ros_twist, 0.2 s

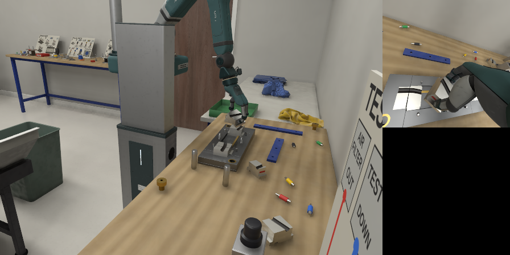R -29 -408 134, 26 16 -95, -51 -81 -27, 50, tips 16 15 124, 22 79 125, 5 79 125. Base. Camera -1091 -655 490, 86 37 -36, 41 -91 4

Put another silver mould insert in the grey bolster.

twist: {linear: {x: 0.009, y: 0.007, z: -0.019}, angular: {x: -0.16, y: 0.25, z: 0.55}}
gripper: {position: 0.035}
thumb: {thumb_x: 0.000, thumb_y: 0.000, thumb_z: 0.000}
index: {index_x: 0.000, index_y: 0.000, index_z: 0.000}
middle: {middle_x: 0.000, middle_y: 0.000, middle_z: 0.000}
cmd_vel: {linear: {x: 0.000, y: 0.000}, angular: {z: 0.00}}
